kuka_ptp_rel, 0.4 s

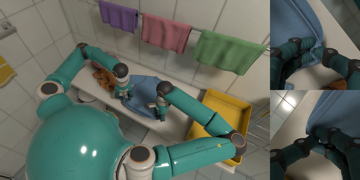R joints 88 66 -56 132 93 -96 38, 359 -159 926, 0 0 -100, 66 75 0, 0, tips 0 -3 141, 12 6 145, -12 1 143. L joints 97 48 -62 128 -89 97 -121, 343 63 925, 0 0 -100, -75 66 0, 0, tips 0 6 142, 12 -7 144, -12 -7 144. Torso joints 431. Base. Camera -22 -296 1667, 48 37 -79, 59 -81 -2

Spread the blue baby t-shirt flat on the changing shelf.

R: PTP_REL {A1 0.49, A2 0.08, A3 0.42, A4 -0.17, A5 0.75, A6 -0.38, A7 -0.03}
L: PTP_REL {A1 0.40, A2 0.07, A3 0.43, A4 -0.25, A5 0.63, A6 0.30, A7 -0.14}
